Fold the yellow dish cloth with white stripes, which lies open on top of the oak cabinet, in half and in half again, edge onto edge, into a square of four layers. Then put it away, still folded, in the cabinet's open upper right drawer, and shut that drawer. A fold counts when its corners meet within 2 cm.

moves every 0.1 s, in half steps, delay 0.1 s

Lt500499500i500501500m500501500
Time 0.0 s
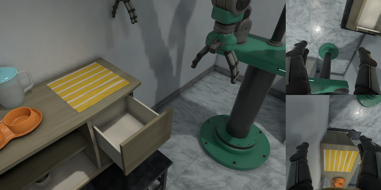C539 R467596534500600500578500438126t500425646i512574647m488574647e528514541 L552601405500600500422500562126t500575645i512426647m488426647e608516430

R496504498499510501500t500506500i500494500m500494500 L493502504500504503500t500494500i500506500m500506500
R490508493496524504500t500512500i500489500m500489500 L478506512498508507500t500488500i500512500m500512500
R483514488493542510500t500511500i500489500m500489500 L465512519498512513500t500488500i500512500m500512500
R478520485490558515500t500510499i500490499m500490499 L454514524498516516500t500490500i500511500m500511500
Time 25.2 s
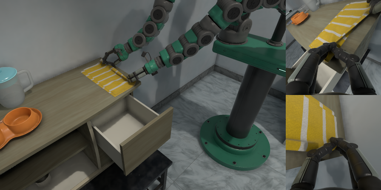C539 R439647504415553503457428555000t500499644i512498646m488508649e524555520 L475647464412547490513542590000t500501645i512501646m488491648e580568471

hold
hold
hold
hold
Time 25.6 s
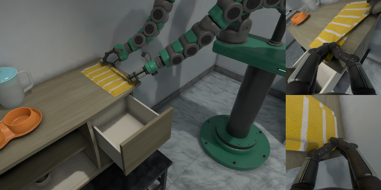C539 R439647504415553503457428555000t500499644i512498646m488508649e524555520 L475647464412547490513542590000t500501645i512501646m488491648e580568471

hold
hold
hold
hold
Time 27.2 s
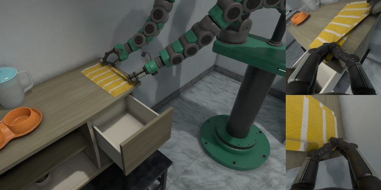C539 R439647504415553503457428555000t500499644i512498646m488508649e524555520 L475647464412547490513542590000t500501645i512501646m488491648e580568471

hold
hold
hold
hold
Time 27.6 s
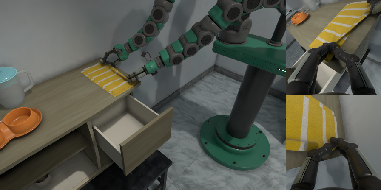C539 R439647504415553503457428555000t500499644i512498646m488508649e525555520 L475647464412547490513542590000t500501645i512501646m488491648e580568471

R493492496503500497500 L495492494
R485480490506500495500 L488480487
R474464481510500490500 L475464477
R464450471512500486500e503460448 L467452471
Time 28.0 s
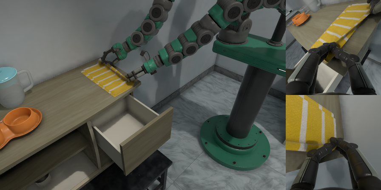C539 R437644503417555505455428553000t500499644i512498646m488508649e525553517 L473644462412547490513542590000t500501645i512501646m488491648e580567470

R463448466512500486500t500515492i500489494m500482491e500466456 L466450466t500484491i500512494m500517492
R464450468512500489500t500517490i500487493m500480490e497476470 L468452467t500481489i500514493m500520491
R466454466510500490500t500521487i500484491m500477488 L468454467t500477485i500517490m500523488
R464454468510500490500t500523485i500482489m500474486 L466454466t500475483i500519488m500525487
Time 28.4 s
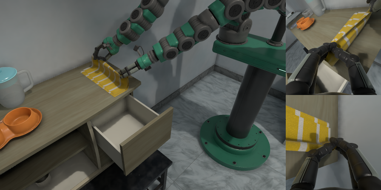C539 R429634496423563511448428547000t500499644i512498646m488508649e524546508 L466634455413548491513542590000t500501645i512501646m488491648e578564466

R463454469510500490500t500526482i500480487m500472484 L466454466t500473481i500520487m500527485
R460454469512500489500 L461452465
R456452465513500488500i500481488e480508444 L457446461
R456450462514500489500m500473485e479512440 L459446459
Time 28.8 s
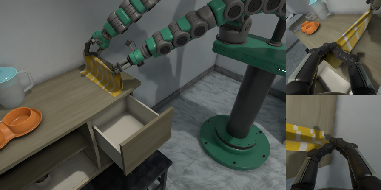C539 R421624489429569515441431542000t500500644i512497645m488508648e522545501 L458624448413548491513542590000t500501645i512502645m488492648e576564462

R460448463512500492500t500525483 L463446464
R470456474507500496500 L471450472
R481466485 L482462484m500526486
R490484495 L490478490
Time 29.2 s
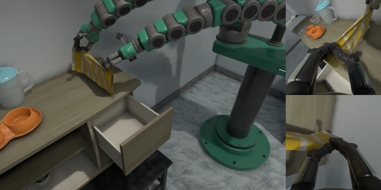C539 R414613481434573518436433537000t500500644i512497645m488508648e518548491 L451613441413548491513541590000t500501645i512502645m488492648e572566459

Rt500523485i500484490m500475486 Lt500478486i500515491m500522489
Rt500517490i500488493m500479490 L500500500t500484491i500511494m500517492
R498500504t500512494i500493496m500484493 Lt500487493i500508496m500515494
Rt500511494
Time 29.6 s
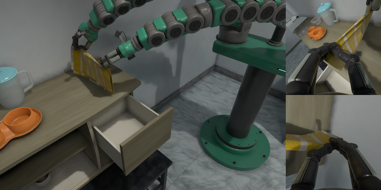C539 R413611481433572519437432537000t500500644i512497645m488508648e518548489 L450611441412547490513542590000t500501645i512502646m488491648e572567459

hold
hold
hold
hold
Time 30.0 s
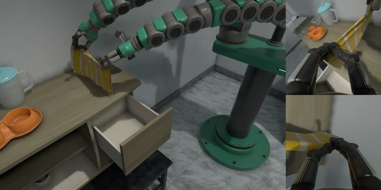C539 R413611481433572519437432537000t500499644i512499646m488508649e518548490 L450611441412547490513542590000t500501645i512501646m488491648e572567459

hold
hold
hold
hold
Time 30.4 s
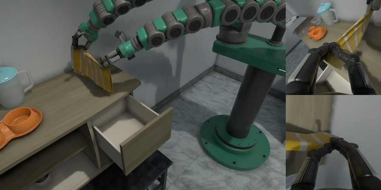C539 R413611481433572519437432537000t500499644i512499646m488508649e518548490 L450611441412547490513542590000t500501645i512501646m488492648e572567459

hold
hold
hold
hold
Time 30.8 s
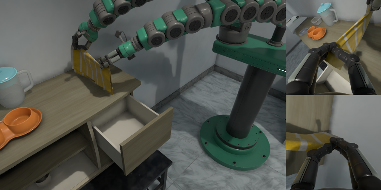C539 R413611481433572519437432537000t500499644i512499646m488508649e518548490 L450611441412547490513542590000t500501645i512501646m488492648e572567459

hold
hold
hold
hold
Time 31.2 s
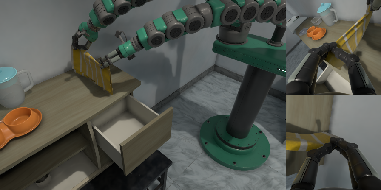C539 R413611481433572519437432537000t500499644i512499646m488508649e518548490 L450611441412547490513542590000t500501645i512501646m488492648e572567459

hold
hold
hold
hold
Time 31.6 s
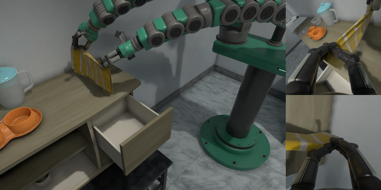C539 R413611481433572519437432537000t500499644i512499646m488508649e518548490 L450611441412547490513542590000t500501645i512501646m488492648e572567459

hold
hold
hold
hold
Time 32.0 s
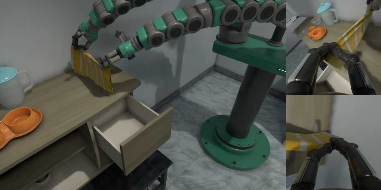C539 R413611481433572519437432537000t500499644i512499646m488508649e518548490 L450611441412547490513542590000t500501645i512501646m488492648e572567459

hold
hold
hold
R505514506 L506512503
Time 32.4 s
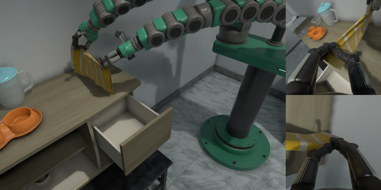C539 R413611481433572519437432537000t500499644i512499646m488508649e518548490 L450611441412547490513542590000t500501645i512501646m488492648e572567459

R514528512 L512526510
R522538520t500514492i500489494m500482491 L522540520
R530546529t500517490i500487493m500480490 L530546526
R536550535t500520488i500485491m500478488 L537550534
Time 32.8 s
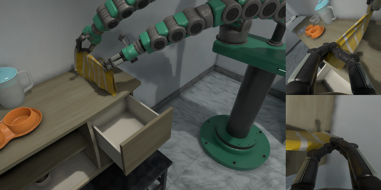C539 R417618485433572520438431537000t500499644i512498646m488508649e519547492 L453618444412547490513542590000t500501645i512501646m488492648e573566460

R540548537t500522486i500483490m500476487 L540544534t500484491i500512494m500517492
R539546535t500524484i500481489m500474486 L539546532t500485492i500511494m500516492
R540546537t500525483i500480488m500473485 L537548534
R540548537i500481488 L539548535t500486493i500510495m500515493
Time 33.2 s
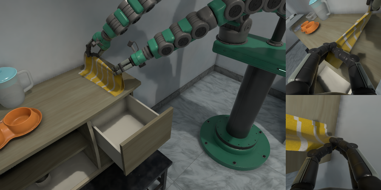C539 R425628492433571520438431537000t500500644i512497645m488508648e521545498 L462628451412547490512542590000t500501645i512501646m488492648e577564463

R539548535e505506531 L537546534t500487493
R536548535 L537552531
R536552532 L533550529
R530546529 L532546528
